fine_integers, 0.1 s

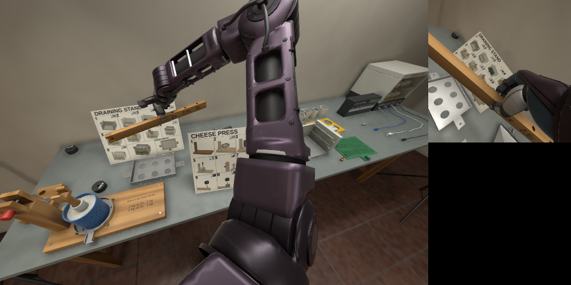R 532 -334 345, 7 -2 -100, 95 -31 7, 11, tips 14 26 104, 19 50 105, 3 50 104, -9 36 47, -18 35 43. Base. Head -55 45. Camera 98 -70 669, 41 -58 -71, -82 -58 0
53152,-33370,34481,25028,18077,713,1128,1394,2591,10423,1871,4984,10536,339,4973,10440,-851,3575,4721,-1831,3509,4295,0,0,0,-9577,7843

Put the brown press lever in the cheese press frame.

53085,-33365,34545,25035,18073,705,0,1931,6247,8400,1606,2624,9322,429,3558,9720,-895,3525,4686,-1800,3509,4285,1366,6238,-588,-9567,7841
